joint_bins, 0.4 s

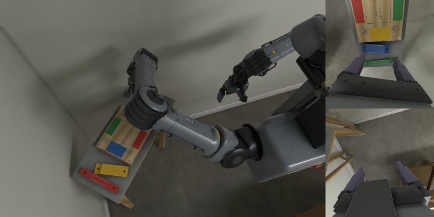R joints 110 1 -89 112 -84 19 -158, 314 63 195, 0 0 -100, 0 -100 0, 94. L joints -28 131 10 104 -58 29 69, 445 469 175, -1 0 -100, 84 54 -1, 80. Torso joints 480. Base. Camera -110 548 1132, 43 -15 -89, -28 -96 3

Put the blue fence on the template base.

128 128 128 128 128 128 128 255 122 130 122 132 143 121 81 194 128 128 128 128
